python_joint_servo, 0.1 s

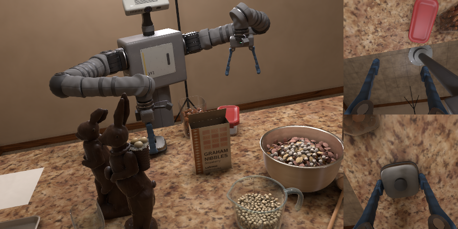R joints 95 48 -96 107 -121 104 -47, 507 -225 30, 0 0 -100, 96 -29 0, 105. L joints 106 55 -82 111 -123 135 -27, 453 270 200, 0 0 -100, -58 -81 0, 124. Camera 1528 -511 645, -84 32 -43, 41 90 -13
right.servo_j([1.655, 0.836, -1.683, 1.868, -2.106, 1.823, -0.822])
right.gripper.move(0.105)
left.servo_j([1.852, 0.968, -1.435, 1.941, -2.154, 2.352, -0.475])
left.gripper.move(0.124)

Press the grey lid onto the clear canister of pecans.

right.servo_j([1.751, 0.805, -1.662, 1.856, -2.059, 1.915, -0.863])
right.gripper.move(0.095)
